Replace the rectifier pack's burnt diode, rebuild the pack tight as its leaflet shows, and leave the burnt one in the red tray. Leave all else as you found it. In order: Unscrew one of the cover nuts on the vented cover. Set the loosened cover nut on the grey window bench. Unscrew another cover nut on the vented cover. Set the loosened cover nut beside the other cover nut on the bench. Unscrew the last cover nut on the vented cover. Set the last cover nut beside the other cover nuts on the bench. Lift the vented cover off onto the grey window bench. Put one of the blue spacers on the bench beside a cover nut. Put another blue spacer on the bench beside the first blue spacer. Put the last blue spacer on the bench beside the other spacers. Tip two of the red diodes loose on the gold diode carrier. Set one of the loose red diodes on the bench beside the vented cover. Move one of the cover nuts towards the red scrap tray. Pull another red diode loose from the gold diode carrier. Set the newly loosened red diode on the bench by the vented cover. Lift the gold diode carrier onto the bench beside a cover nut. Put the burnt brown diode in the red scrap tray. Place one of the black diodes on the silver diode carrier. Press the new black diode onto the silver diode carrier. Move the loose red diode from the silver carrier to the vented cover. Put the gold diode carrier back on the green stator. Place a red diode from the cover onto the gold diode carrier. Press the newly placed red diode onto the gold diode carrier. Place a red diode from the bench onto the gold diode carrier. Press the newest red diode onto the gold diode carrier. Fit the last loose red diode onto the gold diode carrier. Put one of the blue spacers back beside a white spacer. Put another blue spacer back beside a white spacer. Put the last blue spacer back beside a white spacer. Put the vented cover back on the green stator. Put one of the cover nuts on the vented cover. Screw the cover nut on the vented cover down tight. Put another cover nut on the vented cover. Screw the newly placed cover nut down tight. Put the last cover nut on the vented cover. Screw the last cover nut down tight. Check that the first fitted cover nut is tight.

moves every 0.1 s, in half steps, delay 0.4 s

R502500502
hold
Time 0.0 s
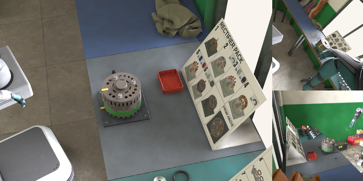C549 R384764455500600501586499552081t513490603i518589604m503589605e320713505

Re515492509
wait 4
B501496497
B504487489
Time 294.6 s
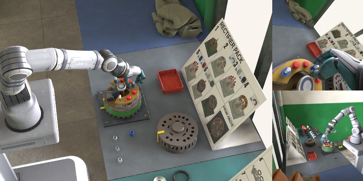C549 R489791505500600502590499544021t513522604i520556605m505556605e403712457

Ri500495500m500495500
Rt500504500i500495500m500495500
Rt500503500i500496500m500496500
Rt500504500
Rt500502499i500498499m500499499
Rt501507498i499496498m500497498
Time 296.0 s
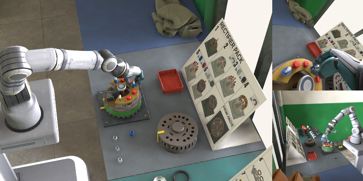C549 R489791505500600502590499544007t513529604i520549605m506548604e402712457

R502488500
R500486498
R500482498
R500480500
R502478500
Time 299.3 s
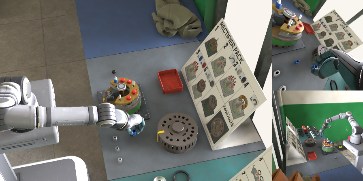C549 R490798452500600501585499552007t513529603i520549605m505548604e392734426

R500520502
R500514500
R502510500
R502508500
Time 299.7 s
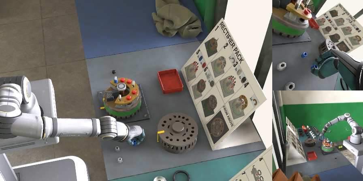C549 R490812451500600502585499553006t514529603i520549605m505548604e395739424

Rt500510497m500497499
hold
hold
Rt500506499i499496499m500499500
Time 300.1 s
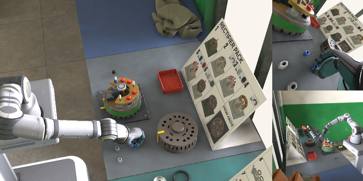C549 R490815451500600502585499552006t514529603i520549605m505548604e396740423

Rt501500500i500501500m500500499
Rt501499500m500501500
Ri500502500m500502500
Rt500498499i500502500m500503500
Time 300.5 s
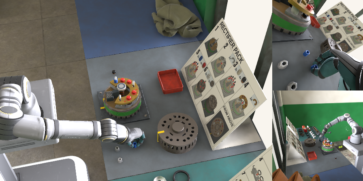C549 R490815451500600502585499552007t513529604i520549605m505548605e396740423

Rt500498500i500503500m500503500
Rt500493500i500507500m500507500
Rt499495501m500507501
Ri500504500
hold
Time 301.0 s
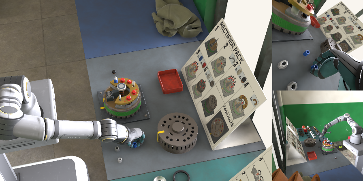C549 R490815451500600501585499552011t514527604i520551605m505550604e396740423

Rm501501500
hold
hold
hold
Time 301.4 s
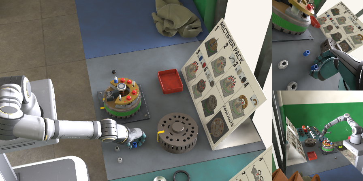C549 R490815451500600501585499552023t513521604i520558605m505557605e396741423

R500494500
R500488500
R500480500
R500476502
R502474502
R502476502
R502484500
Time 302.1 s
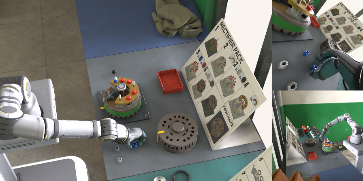C549 R490814451500600501585499552024t513521605i520558605m506558605e395740423

R500492500
hold
hold
hold
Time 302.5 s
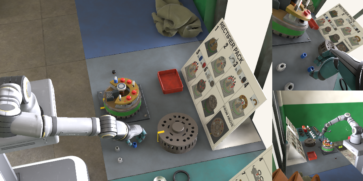C549 R490810452500600501585499552024t513521605i520558605m506558605e394738424

R500482504500502500500
R501462508500506500500
R499438514500510500500
R498420520500516500500
R495414529500524502500e478440542
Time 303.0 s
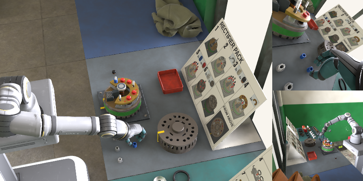C549 R489809451500600501585499552024t513521605i520558605m506558605e394738424

R492418539500530502500
R491434549500536500500
R488450556500538500500
R484464560500540500500
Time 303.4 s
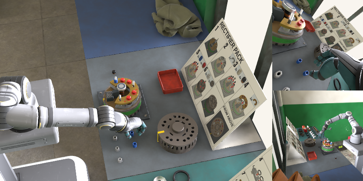C549 R489799454500600501588499547024t513521605i520558605m506558605e392732428

R482470560500542500500
R482476562500542500500
R482480562502542500500i500499500m500499500
R482488560502542502500
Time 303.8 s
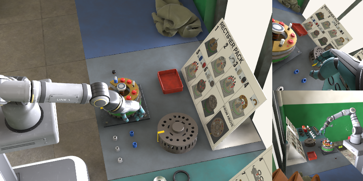C549 R487786462500600501596499527024t513521605i520558605m506558605e387718440

R482492560500542502500
R482496560500542502500e498492538
R482498560500542500500t500501500
R482498560500542500500
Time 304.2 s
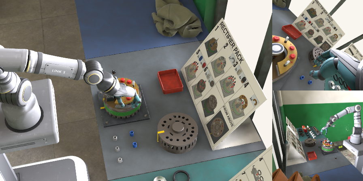C549 R483780474501600501600499497024t513521605i520557605m506557605e383706464

R482498560500542500500e516496522
R482500560500542500500
R482500560500542500500
R482504558500542500500
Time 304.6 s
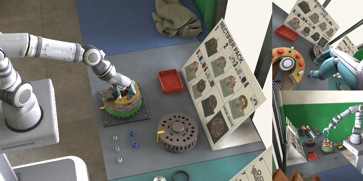C549 R480780484500600501596500474023t513521605i520557605m506557605e382705469

R482504558502542500500
R482506558502542500500
R484508556500540500500t500501500
R485508548500534502500m500499500e513508565
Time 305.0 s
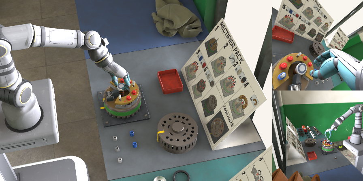C549 R476780496501600501584499446022t513522605i520557605m506557605e387704477

R490508537500526502500
R494502521500514500500
hold
R500500500
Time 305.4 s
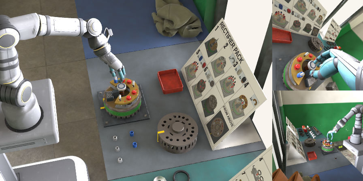C549 R472781506502600501567499426022t513522605i520557605m506557605e390705488

hold
hold
R502504498
R502510498
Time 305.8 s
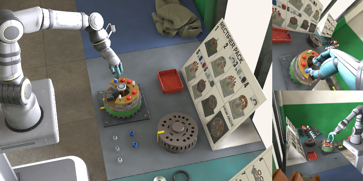C549 R471782510501600500560500420021t513523605i520557605m506556605e390706493

R502516498
R500520498
R500522500e498504520
R502524500
R502524500
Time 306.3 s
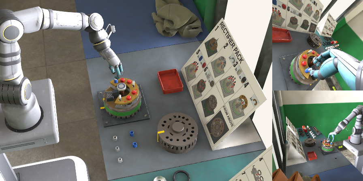C549 R471782510501600500560500420021t513523605i520557605m506556605e390706493

R502524498
R502520498
R502514500
Rm500503501
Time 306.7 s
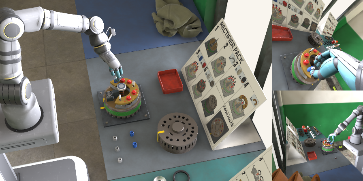C549 R471787510501600500560500420021t513523605i520557605m506556605e390707496

R502506498m500505502
Rm500506502
hold
R504502496m500506502
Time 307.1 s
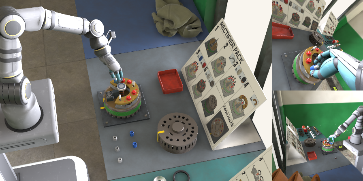C549 R471790510501600500560499420019t513523605i520557605m505553604e390707499

Rm500507502
hold
R505502493t500503500i500497500m500501501
Rt500505500i500495500m500497501
Rt500505500i500495500m500496500
Rt500505500i500495500m500497500
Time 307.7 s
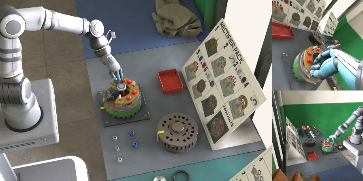C549 R471790511502600500560499420020t513523605i520557605m505554605e390708500

Rt500501500i500498500m501500500
Rt500506498i500498499m500498499
Rt500511496i499497498m500496498
Rt501514495i499495498m499495497
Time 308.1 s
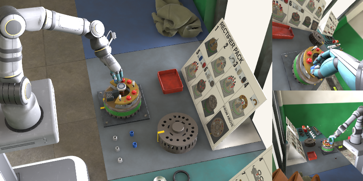C549 R471791510501600500560499420011t513527605i520552605m505549605e390708500

Rt501512496
Rt501512496m500494498
hold
hold
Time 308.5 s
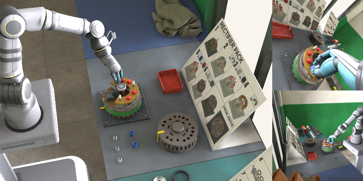C549 R471791510501600500560499420008t513529604i519549604m505549605e390708500

R502496498
R502494500
R502488498
R502486498
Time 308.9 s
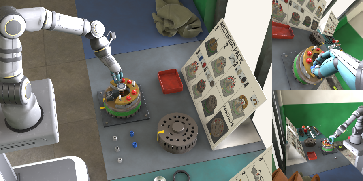C549 R471791510501600500560500420007t513529604i519549604m505548605e390708500

R502482498
R502480498
R502476498
R502476498
